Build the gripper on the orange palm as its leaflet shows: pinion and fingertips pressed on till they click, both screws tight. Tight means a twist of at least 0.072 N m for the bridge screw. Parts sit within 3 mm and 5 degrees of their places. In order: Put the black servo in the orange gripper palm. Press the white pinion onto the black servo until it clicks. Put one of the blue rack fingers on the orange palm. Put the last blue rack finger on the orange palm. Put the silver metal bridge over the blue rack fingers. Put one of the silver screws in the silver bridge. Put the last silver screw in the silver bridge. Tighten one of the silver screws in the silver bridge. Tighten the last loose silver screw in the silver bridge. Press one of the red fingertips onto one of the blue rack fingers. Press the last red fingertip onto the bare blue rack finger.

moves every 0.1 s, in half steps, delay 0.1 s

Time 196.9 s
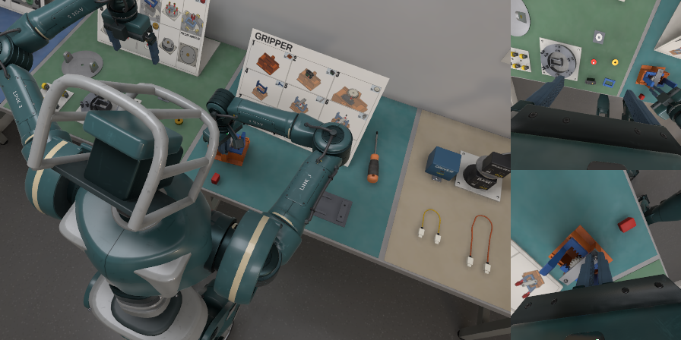C561 R488746400500600500432500427009e553680364 L428693442500600500592500462110e366664407

R500500500500508500500e500494500
R500500500500550500500e498488499
R500502500500594500500
R500502500500616500500
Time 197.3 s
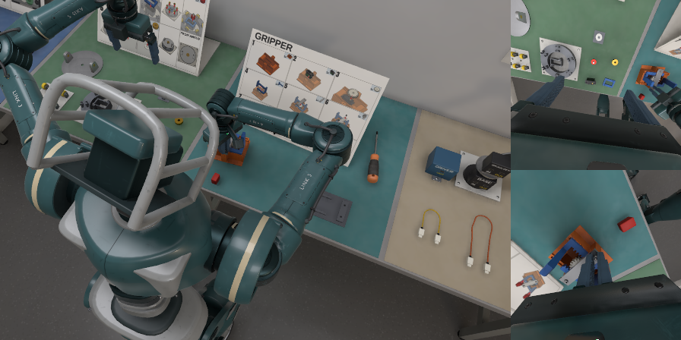C561 R488746400500600500424500436008e553679364 L428693442500600500592500462110e366664407

R500502500500620500500
R500502500501622498500
R500502500501622498500
R498502499500622500500
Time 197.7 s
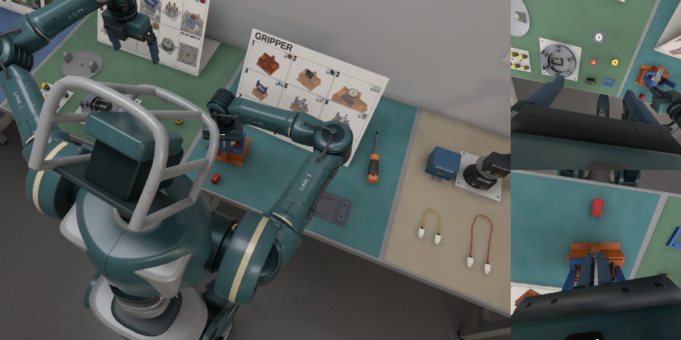C561 R488746401500600500401500516008e553678364 L428693442500600500592500462110e367664407

R498502499502620501500e500492500
R498502499502620501500
R498502499500622500500
R498502501499620502500e498490499
